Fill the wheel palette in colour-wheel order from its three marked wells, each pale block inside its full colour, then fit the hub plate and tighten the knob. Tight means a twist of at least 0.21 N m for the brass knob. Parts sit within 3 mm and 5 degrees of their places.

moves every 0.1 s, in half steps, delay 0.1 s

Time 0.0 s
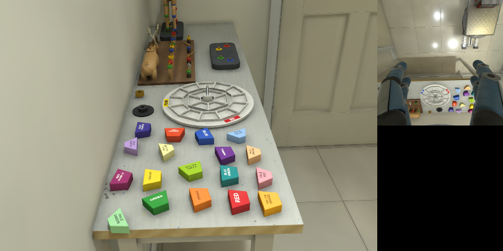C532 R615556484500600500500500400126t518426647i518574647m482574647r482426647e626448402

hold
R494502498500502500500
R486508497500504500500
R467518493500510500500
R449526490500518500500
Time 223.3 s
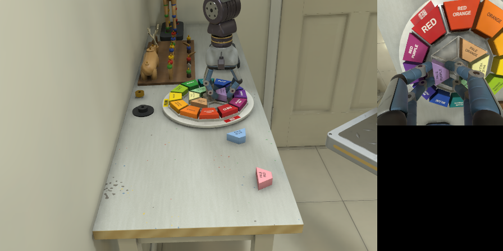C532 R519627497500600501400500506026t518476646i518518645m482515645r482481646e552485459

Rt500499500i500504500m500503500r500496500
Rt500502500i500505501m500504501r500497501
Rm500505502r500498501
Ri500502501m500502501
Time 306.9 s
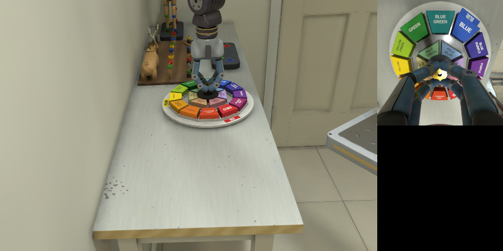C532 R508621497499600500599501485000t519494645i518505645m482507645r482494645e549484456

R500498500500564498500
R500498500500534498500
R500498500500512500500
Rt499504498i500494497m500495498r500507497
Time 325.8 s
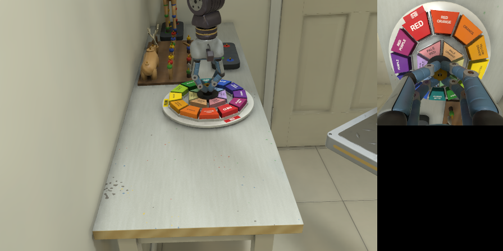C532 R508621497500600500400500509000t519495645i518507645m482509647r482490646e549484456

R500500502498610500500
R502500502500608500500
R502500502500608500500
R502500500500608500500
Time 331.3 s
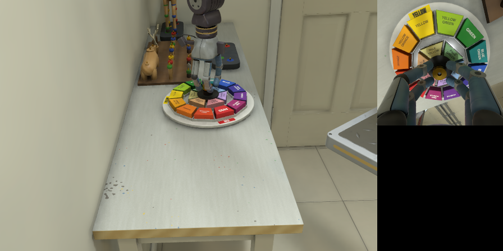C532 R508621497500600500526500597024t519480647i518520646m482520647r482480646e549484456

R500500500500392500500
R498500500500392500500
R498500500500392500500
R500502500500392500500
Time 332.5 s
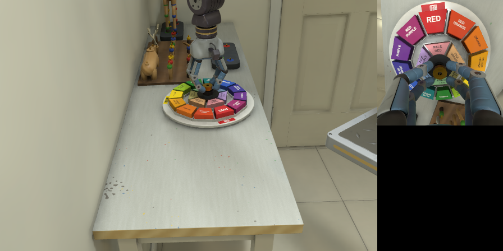C532 R508621497500600500412500452024t519480647i518520646m482520647r482480646e549484456

R500500498500392500500
R500500498500392500500
R500500500500392500500
R500500500502392500500
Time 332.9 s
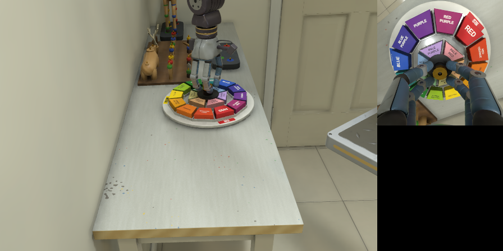C532 R508621497500600500471500404024t519480647i518520646m482520647r482480646e549484456

R500500500502392500500
R500498500500404500500
R500498502500424500500
R500500500500452500500
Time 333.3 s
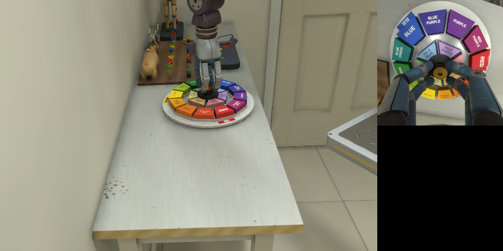C532 R508621497500600500541500409024t519480647i518520646m482520647r482480646e549483456

R500500500500478500500
hold
hold
hold
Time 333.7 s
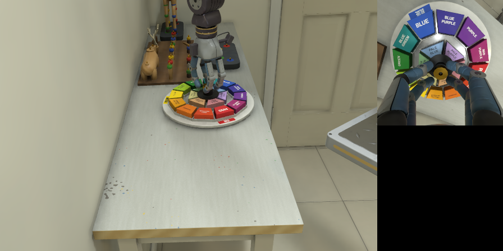C532 R508621497500600500554500416024t519480647i518520646m482520647r482480646e549483456

hold
R500502500
R502504498
hold
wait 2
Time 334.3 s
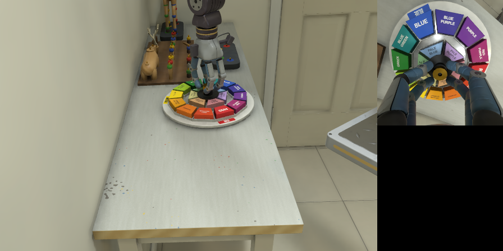C532 R508621497500600500554500416024t519480647i518520646m482520647r482480646e549484456

R498500500500512500500
R498500500500528500500
R500500500500542500500
R500500500500546500500
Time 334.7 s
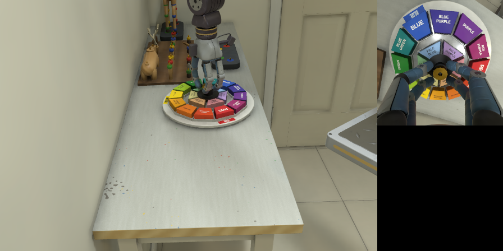C532 R508621497500600500539500408024t519480647i518520646m482520647r482480646e549484456

R500500500500536500500
R500500500500522500500
R500500500500510500500
hold
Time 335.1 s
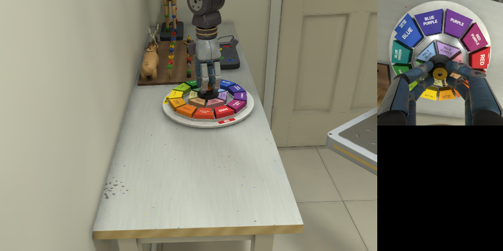C532 R508621497500600500521500402024t519480647i518520646m482520647r482480646e549484456

hold
Rt500503500i500499500m500498500r500501500
Rt500506500i500496500m500495500r500505500
Ri500496500
Rt500506500i500496500m500495500r500505500
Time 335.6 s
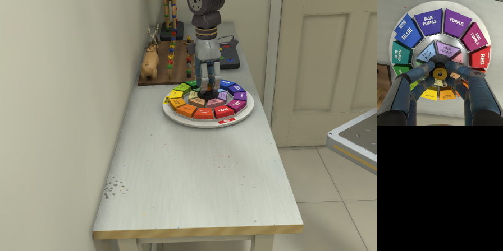C532 R508621497500600500521500402017t519485647i518517646m482516647r482483646e549484456

Rt500506500i500496500m500495500r500505500
Rt500506500i500496500m500495500r500505500
Rt500501499i500496500m500495500r500505500
Ri500496500m500495500r500505500
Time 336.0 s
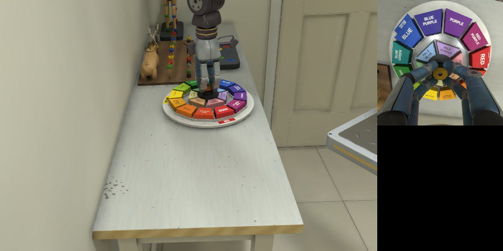C532 R508621497500600500521500402008t519489647i518513646m482512647r482489647e549484456

Ri500496500m500500499r500505500
Ri500495500m500501499r500505500
Rt500504499i500496498m500493498r500505498
Rt500509496i500489494m500485494r500511494
Rt500510496i500487493m500483493r500513493
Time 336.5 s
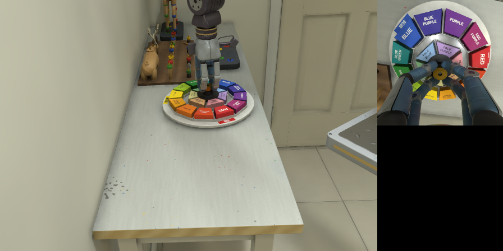C532 R508621497500600500521500402006t519489646i518511647m482510646r482492647e549484456

Rm500488495
Rt499509496i500486494m500490496r500514493
Rt499510496i500484493m500486493r500516492
Rt499511495i500482492m500484492r500518491
hold
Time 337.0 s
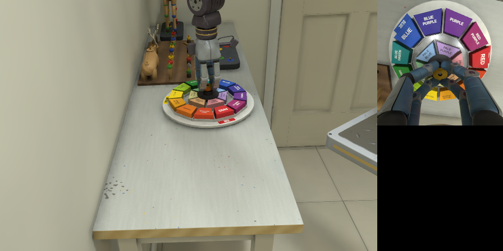C532 R508621497500600500521500402001t519492645i518509646m482505645r482493646e549484456

hold
Rt499509495i500482491m500484491r500519490
R500496502
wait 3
R500494502
hold
R500492502
R500490502
hold
R500490502
hold
hold
R500490502500496500500
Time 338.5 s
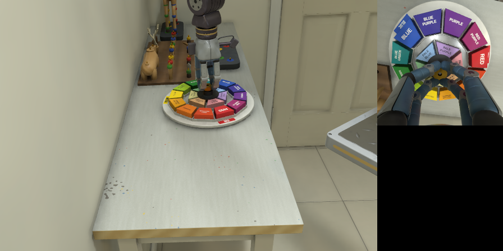C532 R508621497500600500521500402000t519495644i518508646m482504645r482493646e549484456

R500490502500494500500
R500490502500490500500
R500490502500486500500
R500490502502484500500
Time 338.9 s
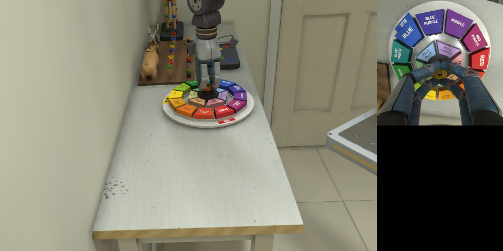C532 R508621497500600500527500404000t520496644i518509646m482504645r482492646e549484456

R500490502502484500500
R500490502500488500500
R500490502500490500500
hold
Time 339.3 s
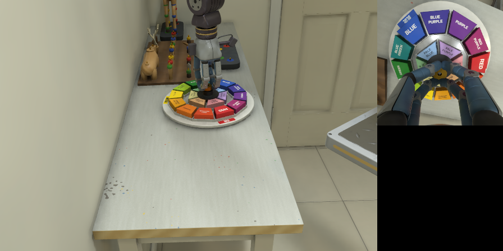C532 R508621497500600500534500406000t520497643i518509646m482503645r482492646e549484456

hold
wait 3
R500490502500496500500
R500490500500492500500
R500490502500486500500
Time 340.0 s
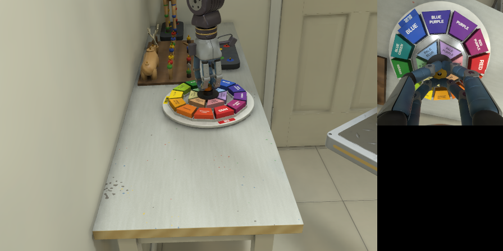C532 R508621497500600500536500407000t520498643i518509646m482503644r482492646e549483456

R500490502500482502500t499505498m500485492
R500490502500482502500
R500490502500482500500
R500492504500486500500t498505498i500481491r500520490
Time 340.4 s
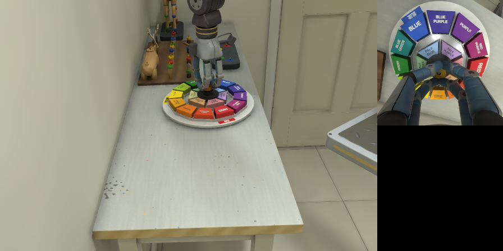C532 R508620496500600500546500411000t520498643i518509646m482503645r482492646e549483455

R498494504500490500500
R498496504502494500500
R498496504t499506497i500480490m500484491
Rr500521490
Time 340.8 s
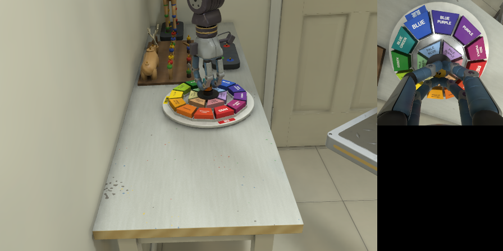C532 R509620496500600500551500414000t520498643i518509646m482503645r482492646e549483455

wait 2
Rt499504498i500483492m500486493r500517491
Rt499495501i500494497m500498498r500506496
Rt499485503i500506500m500511501r500492500
Rt499482503i500511500m500516501r500487500
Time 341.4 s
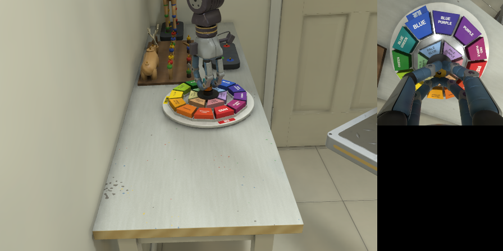C532 R508620497500600500551500414000t519494644i518510646m482506645r482492646e549483455

Rt499484503i500511501m500515502r500487501
Rt499493501
Rt500499500m500503500r500497500
Ri500501500
